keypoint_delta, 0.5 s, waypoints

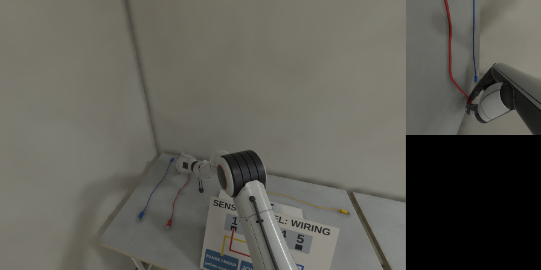R -89 783 774, 13 60 79, -99 -1 17, 1, tips 21 49 176, 23 80 178, 9 62 93, -14 58 83, -30 58 75. Base. Camera 815, 0 58 81, 100 0 0

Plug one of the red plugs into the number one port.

R578460451452548459461544455t502513496i502488496m500502496r499502497l500501497 B500500500
